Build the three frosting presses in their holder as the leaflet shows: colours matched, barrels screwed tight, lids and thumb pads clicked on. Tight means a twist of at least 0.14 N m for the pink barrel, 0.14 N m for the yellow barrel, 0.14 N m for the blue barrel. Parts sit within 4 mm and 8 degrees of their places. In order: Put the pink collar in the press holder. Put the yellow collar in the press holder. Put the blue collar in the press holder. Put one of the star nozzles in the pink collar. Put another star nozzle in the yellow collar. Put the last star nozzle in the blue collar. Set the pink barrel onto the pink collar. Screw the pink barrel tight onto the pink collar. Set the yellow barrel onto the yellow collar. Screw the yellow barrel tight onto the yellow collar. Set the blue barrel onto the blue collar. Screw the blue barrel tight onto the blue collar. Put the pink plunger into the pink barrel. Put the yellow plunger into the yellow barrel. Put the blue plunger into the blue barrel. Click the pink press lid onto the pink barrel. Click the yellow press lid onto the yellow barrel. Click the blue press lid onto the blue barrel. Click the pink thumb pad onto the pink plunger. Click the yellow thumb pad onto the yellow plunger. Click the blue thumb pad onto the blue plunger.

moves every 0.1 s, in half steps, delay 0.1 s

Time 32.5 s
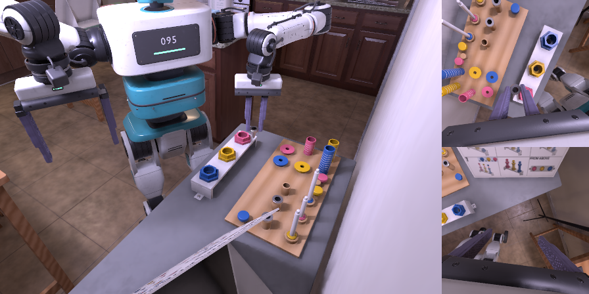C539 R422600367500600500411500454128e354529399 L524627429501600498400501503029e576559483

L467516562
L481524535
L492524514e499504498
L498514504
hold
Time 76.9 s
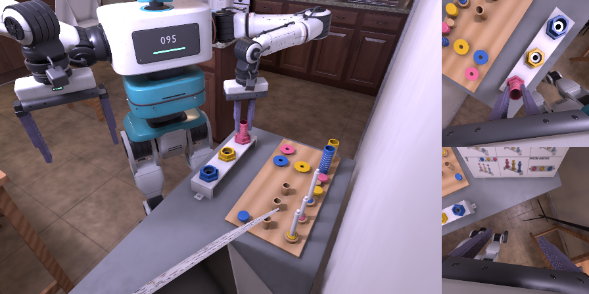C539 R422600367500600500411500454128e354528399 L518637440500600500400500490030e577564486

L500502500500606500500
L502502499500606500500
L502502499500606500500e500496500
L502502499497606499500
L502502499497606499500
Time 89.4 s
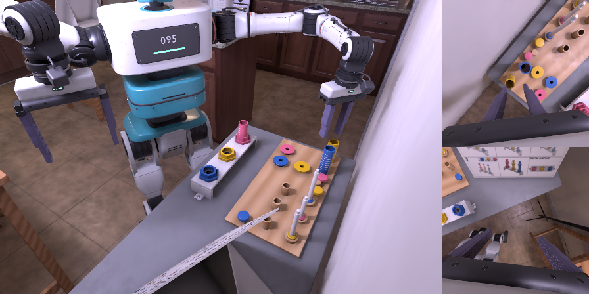C539 R422600367500600500411500454128e354528399 L587631423499600501406499467044e579565497

L507514496499498498500
hold
hold
hold
hold
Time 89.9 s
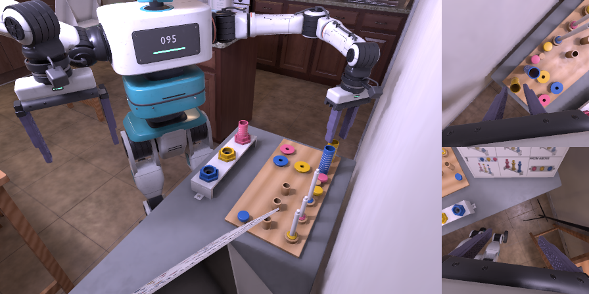C539 R422600367500600500411500454128e354528399 L590634422500600500407500463044e579566496

hold
L500500500
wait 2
L500514500500490500500
L501528502500482500500
L501534502500488500500e500502500
L500534500
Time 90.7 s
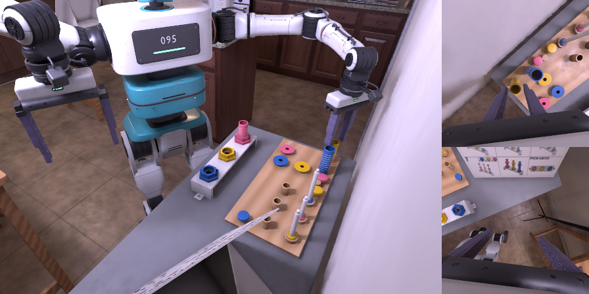C539 R422600367500600500411500454128e354528399 L590638422500600500410500456044e579567496

L499524498
L500514500
hold
hold
L498500501500500500460
L498500501500500500460
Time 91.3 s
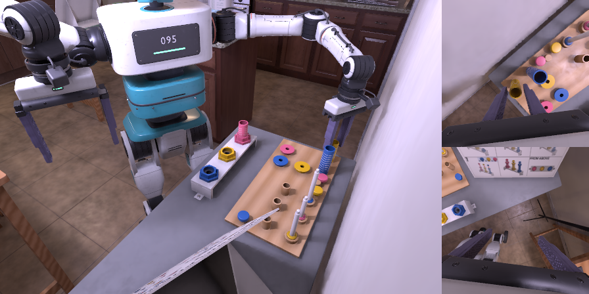C539 R422600367500600500411500454128e354528399 L590642422500600500410500456044e579567496

L500500500500500500460
hold
L500500500500500500469
hold
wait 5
L500484500
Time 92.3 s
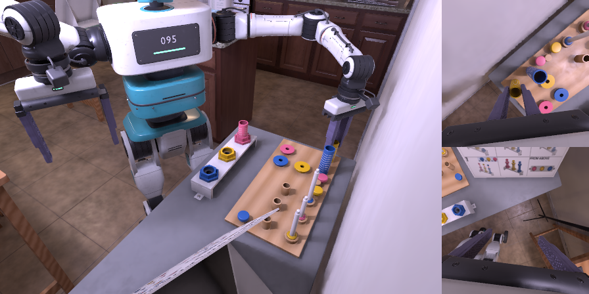C539 R422600367500600500411500454128e354528399 L590642422500600500410500456031e579567496

L500466500
L493444500500498500500
L481432500500494500500
L459438497500484500500
L435454496502476499500
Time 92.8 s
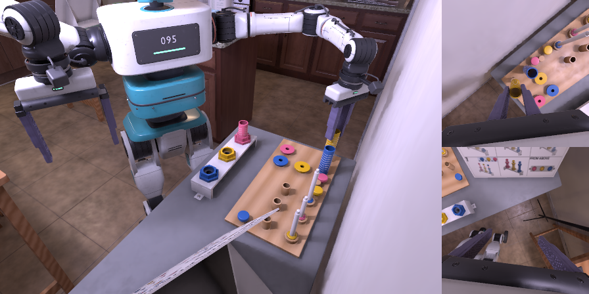C539 R422600367500600500411500454128e354528399 L588631422500600499411500454031e579564497

L416474496503472501500
L405492496501468502500e497488488
L399500494499466503500e497488488
L399500494499464503500e496492477
L399500494501464502500e494492471
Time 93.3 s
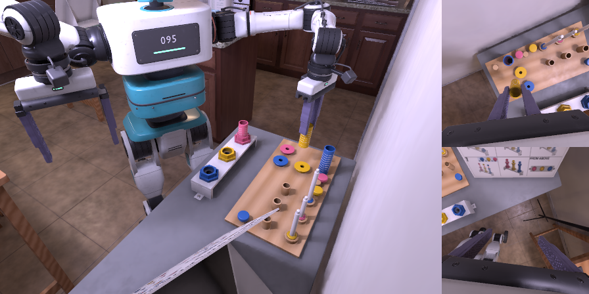C539 R422600367500600500411500454128e354528399 L562625421501600500430500429031e579561495

L399500494501464502500e492492463
L399500494499464503500e489490458
L399500494499464503500e486488453
L400500496501464502500e481482448
L399500494501464502500
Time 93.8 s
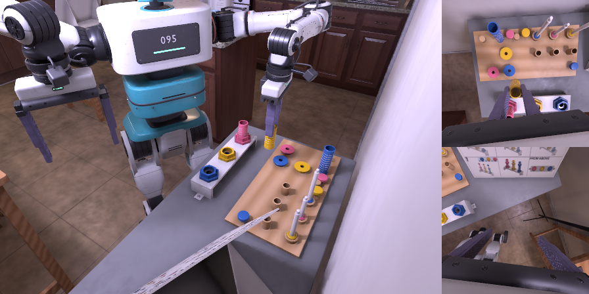C539 R422600367500600500411500454128e354528399 L535625419500600500458500409031e576558484

L399500494500466500500
L402498495498466501500
L414500495499468503500
L429500498499474503500
L452504498499484503500
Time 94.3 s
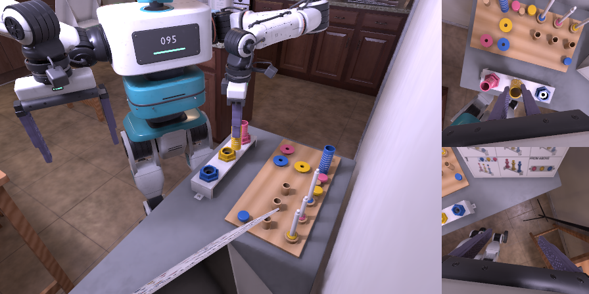C539 R422600367500600500411500454128e354529399 L509625418501600500488500401031e568554467

L474506499498492501500
L490504499500496500500
L497502499
hold
hold
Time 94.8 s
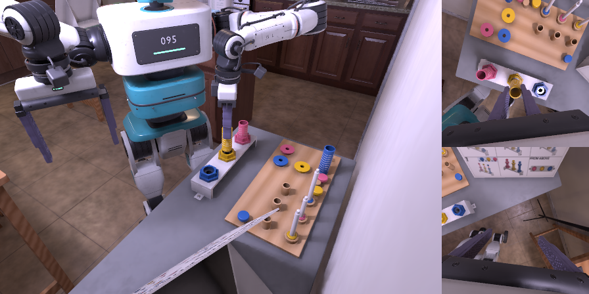C539 R422600367500600500411500454128e354529399 L504626418500600500494500400031e564553462

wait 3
L503506501
L504512500
L503516501
L500516500
L500512500
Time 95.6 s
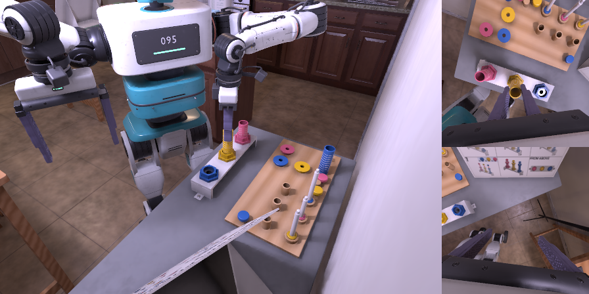C539 R422600367500600500411500454128e354529399 L505628418500600500493500400031e565554462

L500506500
hold
hold
L502506499500542500500e504502502
L502506499500586500500
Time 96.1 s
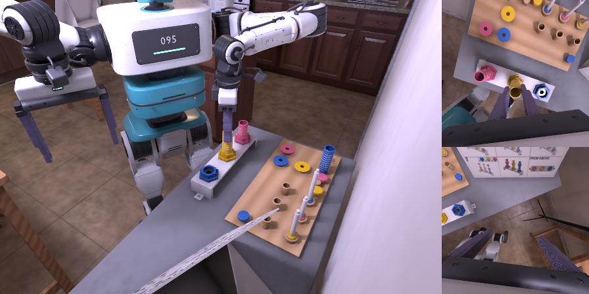C539 R422600367500600500411500454128e354529399 L504629418500600500490500401031e565555462

L502506499500602500500
L502506499500604500500
L502506499500604500500e503508501
L502504499500604500500
L502504499500604500500
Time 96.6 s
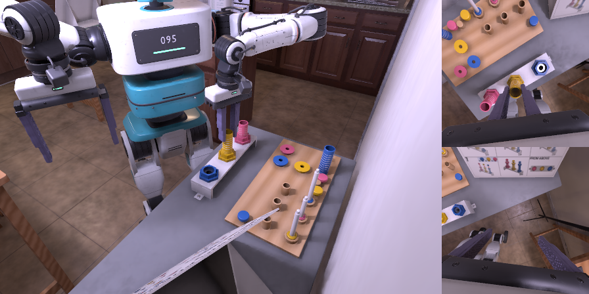C539 R422600367500600500411500454128e354528399 L504629418500600500418500443031e565557462

L503504501499602498500
L503504501499602498500e499506498
L502504499501604497500
L502504499501604497500
L503504501499604498500
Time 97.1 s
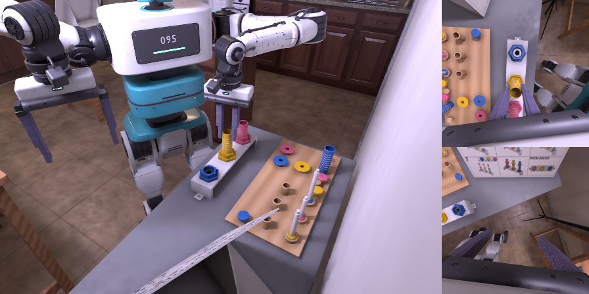C539 R422600367500600500411500454128e354528399 L504629418500600500410500544031e566560461

L503504501499604498500e499506498
L503504501499604498500
L502504499499604498500
L502504499499604498500
L503504498499604498500e499504498
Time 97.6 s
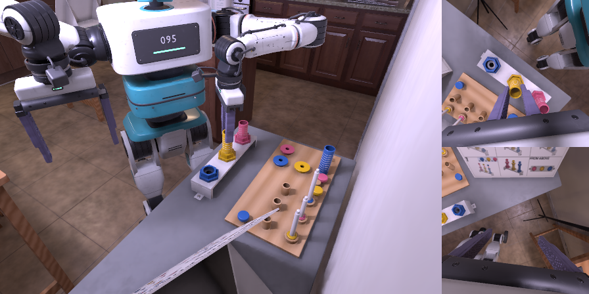C539 R422600367500600500411500454128e354528399 L504629418499600500486500599031e566562461

L503504498499604498500
L502504499499602498500
L502502499499602498500
L503502498497604499500e501504502
L503502498497604499500
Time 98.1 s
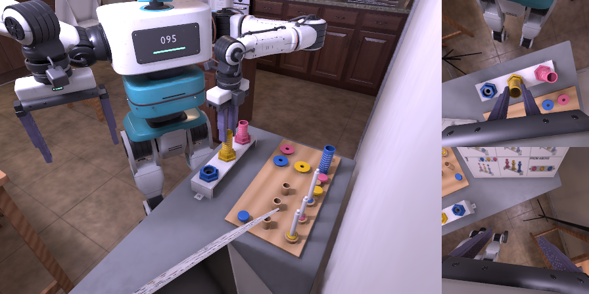C539 R422600367500600500411500454128e354528399 L504629418500600501574500567031e566564460

L502502499499604498500
L502502499499604498500
L502502499500602500500e500502500
L502502499500602500500
L502502499499602498500
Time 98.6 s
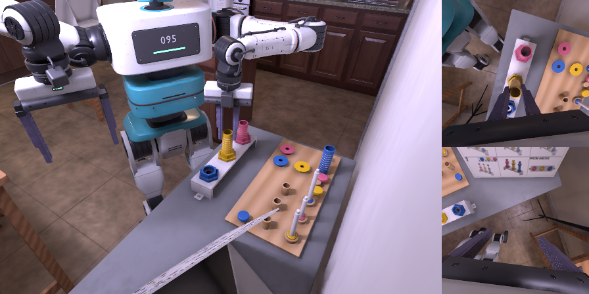C539 R422600367500600500411500454128e354528399 L504629418500600501597500476031e566565460

L502502499497596499500
L502502499500560500500
L502502499500520500500
hold
hold
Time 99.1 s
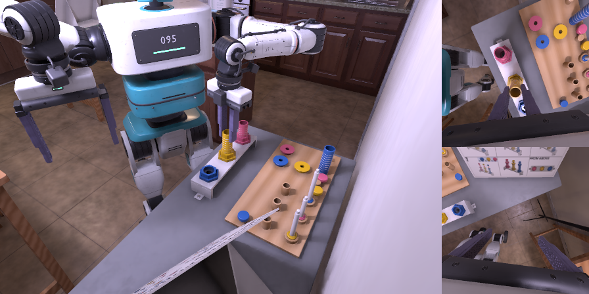C539 R422600367500600500411500454128e354528399 L504629418500600500570500428031e566567460

L502502499500500500515
L502502499500500500513
hold
hold
L500500500499496498500
L500508500499484498500
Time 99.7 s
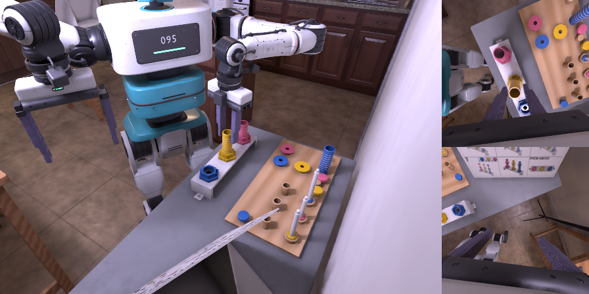C539 R422600367500600500411500454128e354528399 L504630418500600500570500428044e566567461

L500514500500466500500e501496502
L498510501501434502500
L500502500500408500500
L500500500500396500500
L500500500500394500500
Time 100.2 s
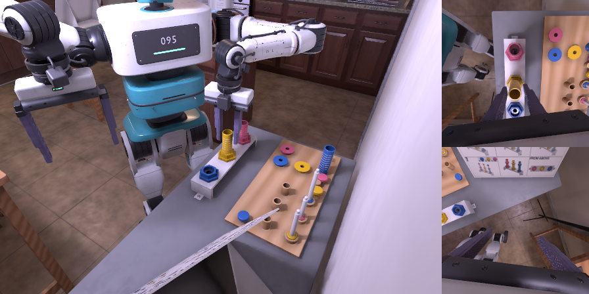C539 R422600367500600500411500454128e354529399 L504632418500600500595500468044e566567461

L500500500500394500500e500494500
L500500500500394500500
L500500500500394500500
L500500500500394500500e501492502
L500500500500394500500
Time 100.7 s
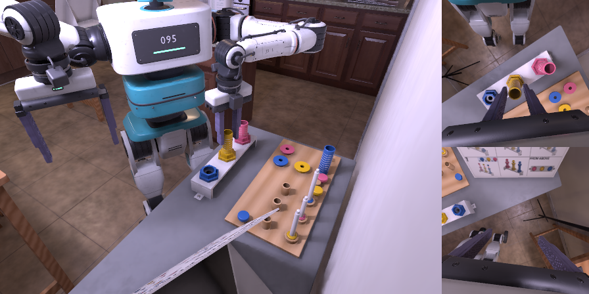C539 R422600367500600500411500454128e354528399 L504632418500600500577500563044e566566461

L500500500500394500500
L500500500500394500500
L500500500500394500500e501490502
L500500500500394500500
L500500500500394500500
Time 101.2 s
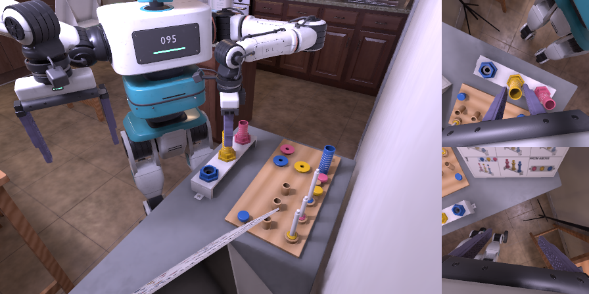C539 R422600367500600500411500454128e354528399 L504632418500600500498500600044e566564461

L500500500501394502500
L500500500501394502500e497492499
L500500500500394500500
L500500500500396500500
L500500500500396500500
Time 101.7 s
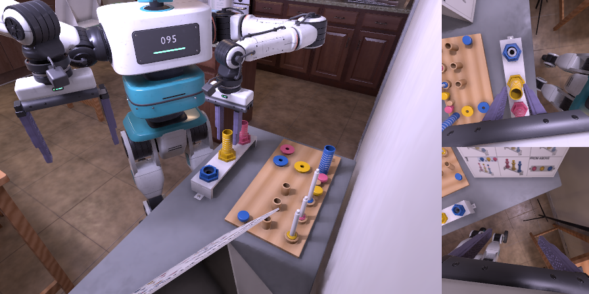C539 R422600367500600500411500454128e354528399 L504632418500600500409500542044e566563461

L500500500501394502500e498488501
L500500500501394502500
L500500500500394500500
L500500500500394500500
L500500500500394500500
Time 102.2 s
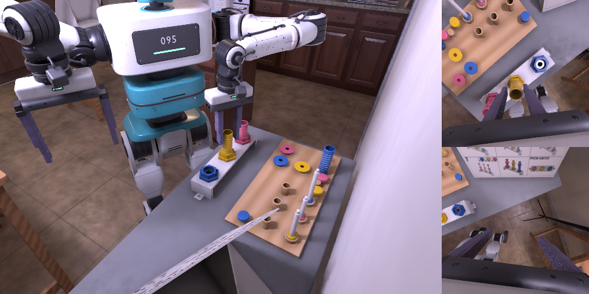C539 R422600367500600500411500454128e354529399 L504632418500600500415500447044e566561461

L500500500500394500500e497488499
L500500500500394500500
L500500500501394502500
L500500500499402503500
L500500500500438500500
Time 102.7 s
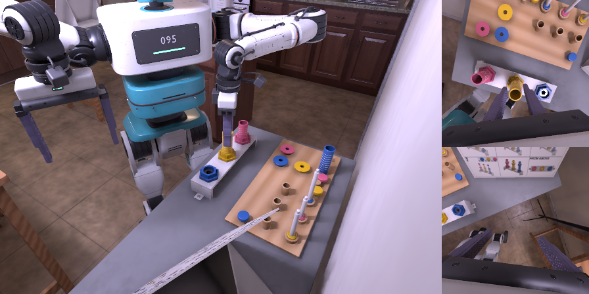C539 R422600367500600500411500454128e354528399 L504632418500600500500500400044e565559461

hold
L500500500500498500500
L500500500500500500460
L500500500500500500460
L500500500500502500460
